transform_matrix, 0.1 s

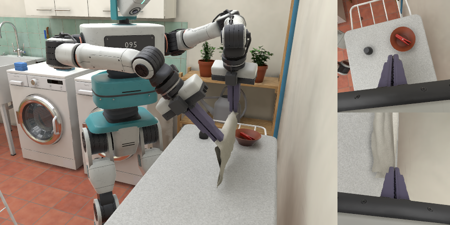R 679 58 1037, 28 62 -73, 62 46 63, 2. L 514 237 1040, -25 30 -92, 76 65 0, 2. Camera 1225 -338 1345, -85 40 -35, 42 91 1
right matrix: -0.730 0.623 0.280 0.679 0.633 0.464 0.620 0.058 0.256 0.630 -0.733 1.037; gripper: 0.002
left matrix: -0.595 0.763 -0.253 0.514 0.704 0.646 0.295 0.237 0.389 -0.003 -0.921 1.040; gripper: 0.002

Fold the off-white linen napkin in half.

right matrix: -0.717 0.653 0.242 0.669 0.646 0.494 0.581 0.044 0.260 0.573 -0.777 1.018; gripper: 0.000
left matrix: -0.588 0.767 -0.258 0.501 0.706 0.642 0.301 0.226 0.396 -0.006 -0.918 1.020; gripper: 0.005
